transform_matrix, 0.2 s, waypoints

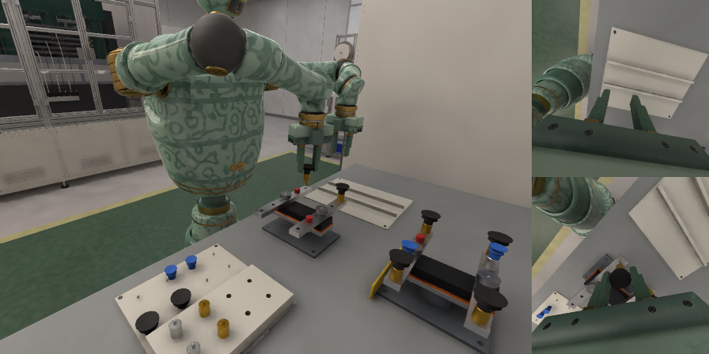R 379 64 148, 0 0 -100, 50 87 0, 33. L 366 271 151, 0 0 -100, 100 1 0, 37. Base. Camera 754 -508 393, -63 67 -38, 72 69 2
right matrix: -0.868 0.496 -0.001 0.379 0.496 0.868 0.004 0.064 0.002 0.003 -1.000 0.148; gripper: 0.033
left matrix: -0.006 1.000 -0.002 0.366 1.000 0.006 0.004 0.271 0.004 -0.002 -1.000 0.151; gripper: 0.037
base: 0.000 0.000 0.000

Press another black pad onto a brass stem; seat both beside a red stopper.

right matrix: -0.864 0.504 0.000 0.379 0.504 0.864 0.003 0.064 0.002 0.002 -1.000 0.139; gripper: 0.024
left matrix: -0.008 1.000 0.004 0.367 1.000 0.008 0.001 0.270 0.001 0.004 -1.000 0.151
